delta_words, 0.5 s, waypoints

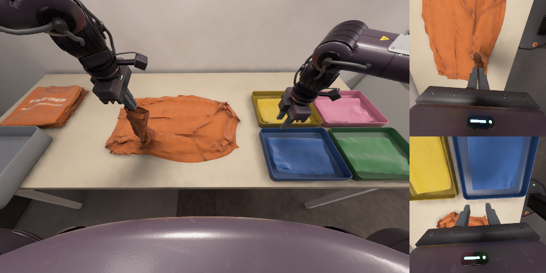R 289 426 362, 0 100 9, 0 9 -100, 36. L -229 314 340, 0 99 17, 0 17 -99, 3. Base. Head 0 55. Camera 599, -1 82 57, 100 1 0

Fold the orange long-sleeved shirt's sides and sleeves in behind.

R right 1 up 6 tipaway 0 L right 1 up 6 tipaway 0 open 3 B500500500
